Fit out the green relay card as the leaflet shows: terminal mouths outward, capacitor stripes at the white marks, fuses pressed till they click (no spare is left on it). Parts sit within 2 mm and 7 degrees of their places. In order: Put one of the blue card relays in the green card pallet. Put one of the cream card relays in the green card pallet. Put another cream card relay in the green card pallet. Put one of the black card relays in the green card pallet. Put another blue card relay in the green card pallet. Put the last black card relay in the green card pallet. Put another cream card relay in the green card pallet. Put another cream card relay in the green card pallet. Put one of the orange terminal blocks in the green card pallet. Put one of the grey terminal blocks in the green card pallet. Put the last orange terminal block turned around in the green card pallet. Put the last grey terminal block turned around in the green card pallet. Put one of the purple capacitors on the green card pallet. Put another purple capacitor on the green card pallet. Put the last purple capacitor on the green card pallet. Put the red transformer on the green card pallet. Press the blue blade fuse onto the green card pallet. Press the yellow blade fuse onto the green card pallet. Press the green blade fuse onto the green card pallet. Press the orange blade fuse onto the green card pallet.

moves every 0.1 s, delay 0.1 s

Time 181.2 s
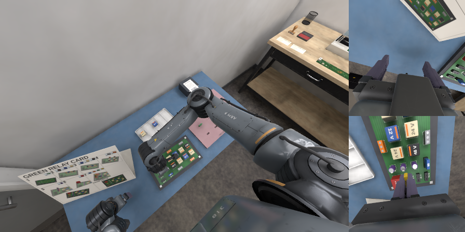C564 R478702262501600500558500418008e522607311 L433699219500600500567500574094e485647146

R493519493
R498515498
R500508501
R500502501
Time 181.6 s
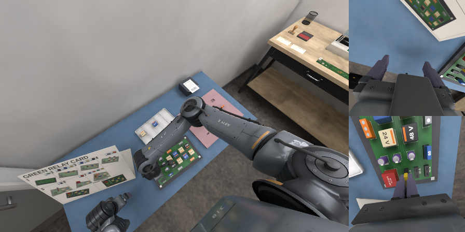C564 R476710259501600500558500418008e521610308 L434698220500600500567500574094e485647146

hold
hold
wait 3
R500501500500501500500
R500501499
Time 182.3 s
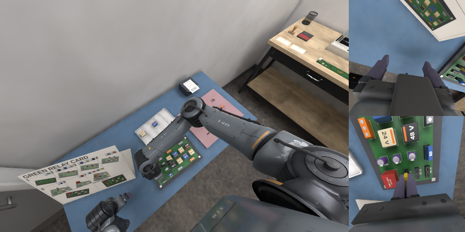C564 R475710259500600500557500418008e521610308 L434698219500600500567500574094e485647146

R500502499
R500503500
R500505500
R500506501
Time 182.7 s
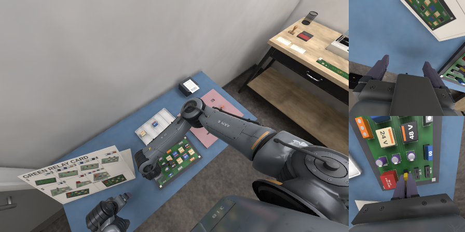C564 R475711259501600500557500418008e521611307 L434698220500600500567500574094e485647146

R500505500
hold
hold
R500506500
R500508500
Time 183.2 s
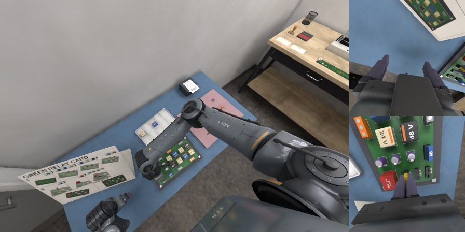C564 R475711259501600500557500418008e521611307 L434699219500600500567500574094e485647146

R500509500
R500509500
hold
hold
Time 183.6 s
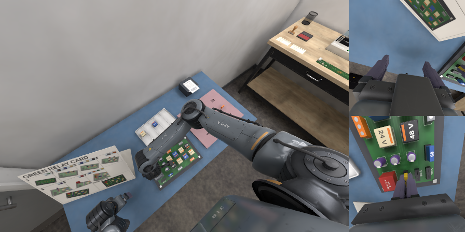C564 R475713259501600500557500418008e521612307 L434699220500600500567500574094e485647146

R500505500
R500502501500500500510
R500502501500500500508
hold
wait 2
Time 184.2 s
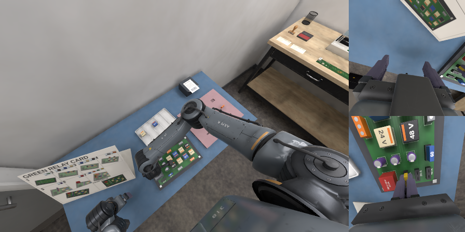C564 R475712259501600500557500418012e521612307 L434698219500600500567500574094e485647146

R500500499
hold
hold
hold
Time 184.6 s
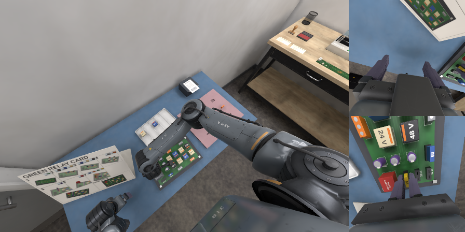C564 R476713259501600500557500418016e521612307 L434698219500600500567500574094e485647146

R500495500
R500488501
R504478506
R511473512
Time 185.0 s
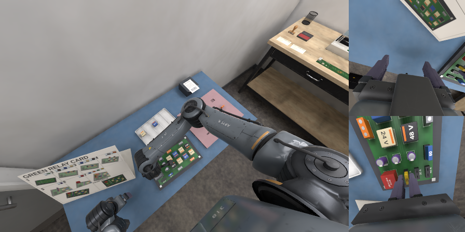C564 R476707260501600500557500418016e522609309 L433698219500600500567500574094e485647146

R523480525500499500500e523484526
R536492537500499500508e538485531
R542499544500499500500e548487531
R542501545500498500500e552487527
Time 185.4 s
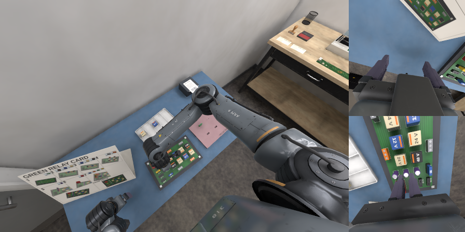C564 R490702275500600501558500419023e537603322 L434698220500600500567500574094e485647146

R542502544e554487522
R541502545500499500500e555485518
R542502545500499500500e555483514
R542501544500499500500
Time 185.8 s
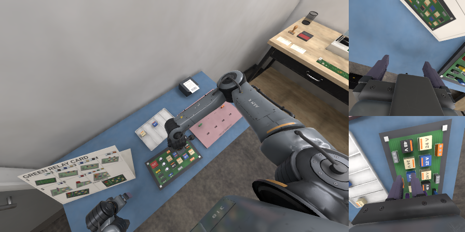C564 R509702295500600501560500420024e562596330 L434698220500600500567500574094e485647146

R542501544500498500500
R542502545
R541501545500499500500
R541501544500499500500e540484495
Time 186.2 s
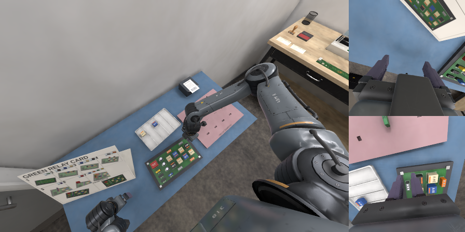C564 R527703315500600500562500421024e585589331 L434698219500600500567500574094e485647146

R541501543500499500500e535484494
R538502541500499500500
R531508533500499500500
R522514524
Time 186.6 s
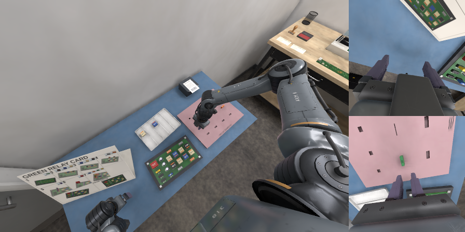C564 R543704332500600500563500423024e598584328 L434698220500600500567500574094e485647146

R512515513
R504513505
hold
R500502500
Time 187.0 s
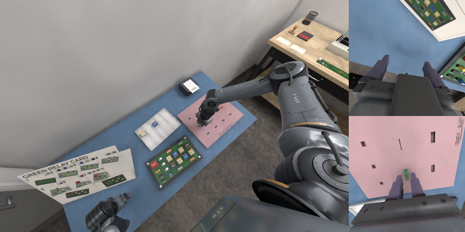C564 R547710336500600500563500423024e598586327 L433698219500600500567500574094e485647146

hold
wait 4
R500503500
R500507500500499500500
R500511500
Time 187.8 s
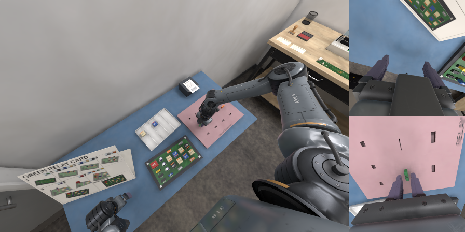C564 R547711336500600500563500423024e597587328 L434698219500600500567500574094e485647146

R500512500
R500511500
R500508501
R500504501
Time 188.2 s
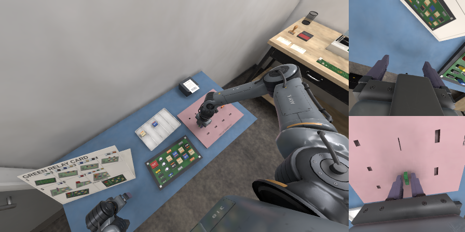C564 R547716336500600500564500423024e595590328 L434698219500600500567500574094e485647146

R500501500
hold
R500500500500500500476
hold
hold
